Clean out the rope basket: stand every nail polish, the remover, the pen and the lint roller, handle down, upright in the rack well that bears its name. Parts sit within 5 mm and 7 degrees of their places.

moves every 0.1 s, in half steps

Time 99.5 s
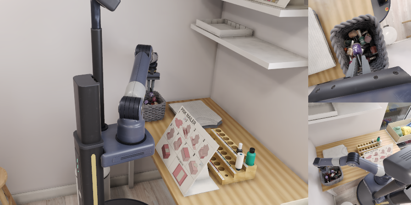C526 R507716738497598483406492468015e495628669

R578454459504500515500
R575454456506500515500
R573456450507500517500
R573458448509500516500
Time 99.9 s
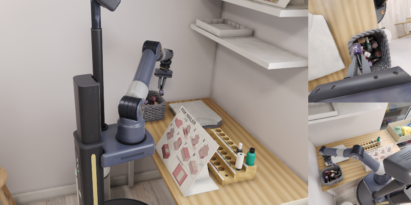C526 R524706728485598487407481467015e505620661

R572464446510500514500
R571468444510500514500
R569476443510500514500
R568480441512500513500
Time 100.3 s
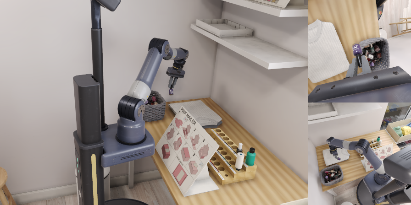C526 R540699717474596495410474466015e514614651

R568486439514500513500
R566490440516502512500
R564496438516502512500
R563500436515502510500
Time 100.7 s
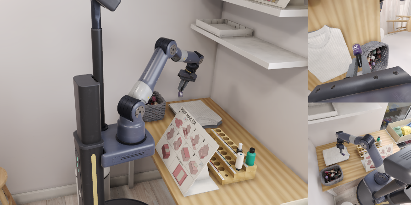C526 R554698704465593507412469463015e523611641

R562506432517504510500
R559512431519504509500
R559518429519506507500
R559522429518508505500
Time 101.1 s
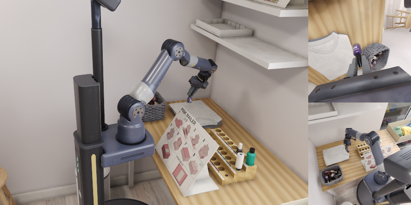C526 R568701689459589521413469462015e531611631

R556522428520508505500
R555522424521508502500
R553522423521510500500
R550524421520510498500
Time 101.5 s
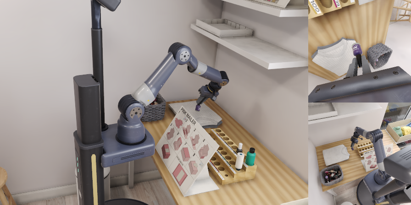C526 R581706673459583537411473463015e539612621

R546522420522512496500
R545520417522512496500
R542520413521514494500
R538520414521514492500
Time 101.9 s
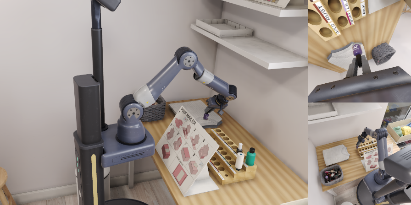C526 R590710657464577552408480467015e546614608

R534518413518516491500
R533518412518516489500
R527520413515516487500
R523522419513516488500
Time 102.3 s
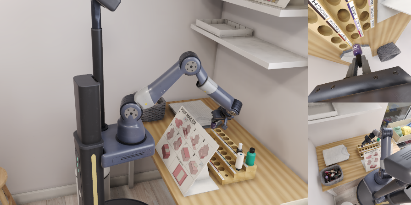C526 R598715636479570568403493477015e549616595

R516526433510512491500
R511530451508510491500
R504534472
R500538485501502498500
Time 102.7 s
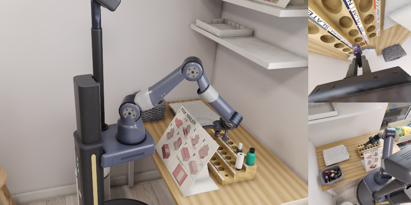C526 R601722625488567573401500485015e552620587

R500536494
R499530498
R498520501
R498512501
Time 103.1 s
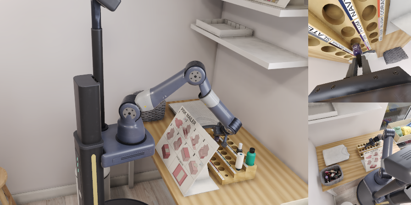C526 R602729624489567573401500485015e555624586

R498504499
R498500499
hold
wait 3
R499498502
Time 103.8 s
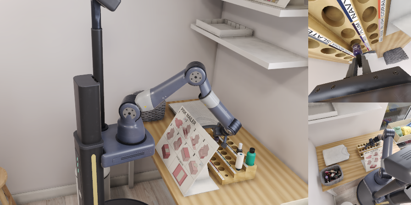C526 R601730624489567573401500485015e555625586

hold
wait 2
R498498499
R498498499496502501500
R497498497490502501500
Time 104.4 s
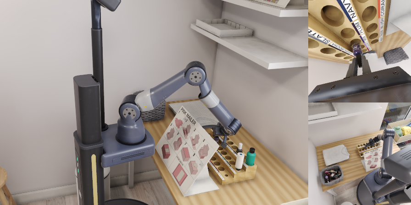C526 R601730624489568573401500485015e555624586

R497498497482500501500
R497500497482498501500
R497504497485500500500
R499506498492500500500
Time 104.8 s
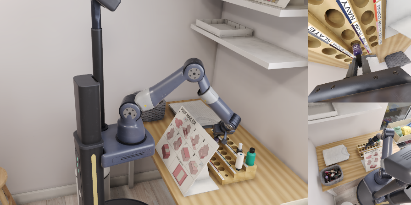C526 R601730623489576564401497485015e553621589

R499508498
R498510499
R498510499
R498508501
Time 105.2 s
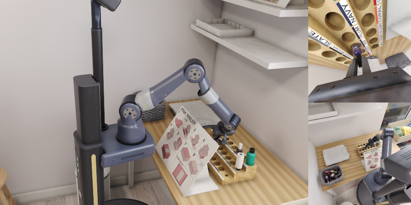C526 R601733623488577563401497485015e554623589

R500508500
R498510499
R498510499
R498510499
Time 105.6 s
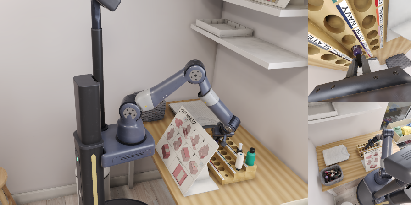C526 R601735623488577563401497485015e555624589

R500510500
R500508500
R498508501
R498498501
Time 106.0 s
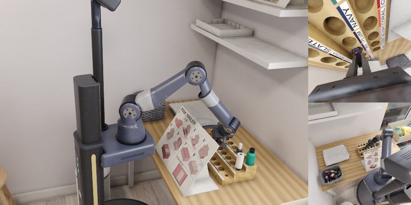C526 R601737623488577563401497485015e556625589

hold
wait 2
R498498499
hold
hold
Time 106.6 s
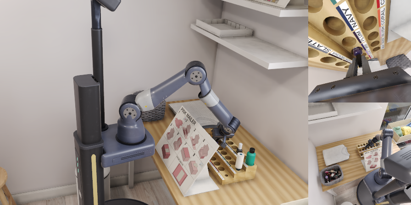C526 R601737623488577563401497485015e556625589

R500498500500500500515
R498498501500500500511
R498500499
hold
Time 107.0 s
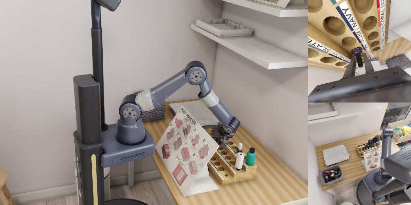C526 R601737623488577563401497485026e556625589

hold
R498494499
R499490498
R500482494
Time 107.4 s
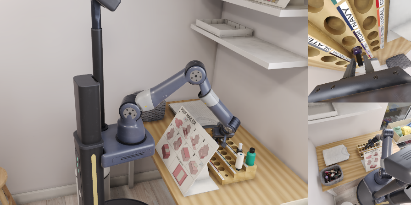C526 R601736623488577563401497485026e555625589

R500474492
R499464490
R499456490
R501448489
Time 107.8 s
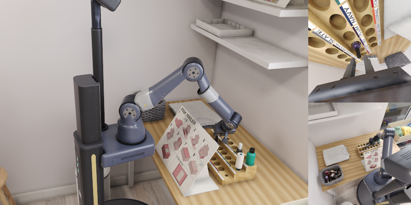C526 R602727621488577563401497485026e552620588

R499448490
R500458492
R501472496
R499488498
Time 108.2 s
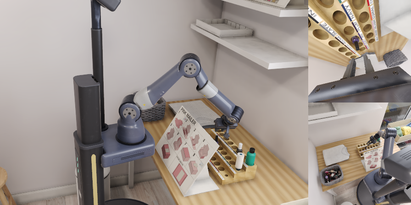C526 R602719619488577563401497485026e548616588

hold
hold
hold
R496496509498500501500
R493494521495500504505
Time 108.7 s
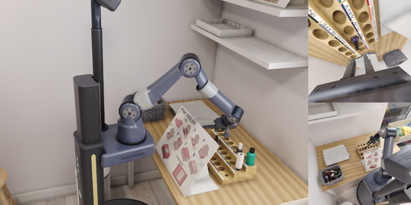C526 R602719620488577563401496485026e548615588

R487492541489502505500
R480492560485502506503
R469488575482502509500
R465484583479504508500
